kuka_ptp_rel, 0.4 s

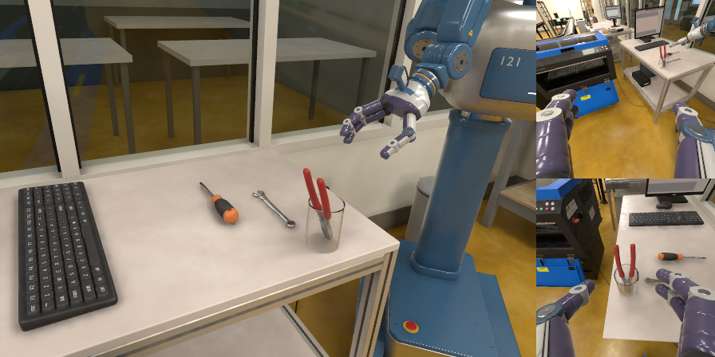R joints 158 -14 138 -125 -32 -98, 516 -321 205, 61 -52 -60, -66 -75 -1, 84, tips 0 -51 145, 12 50 147, -12 50 147. L joints 149 45 79 31 -67 -25, 618 324 324, 37 -83 -42, -93 -35 -13, 126, tips 0 75 145, 12 -74 147, -12 -74 147. Torso joints 655. Camera 1261 -315 477, -86 -23 -45, -28 96 5

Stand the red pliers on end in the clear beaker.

END
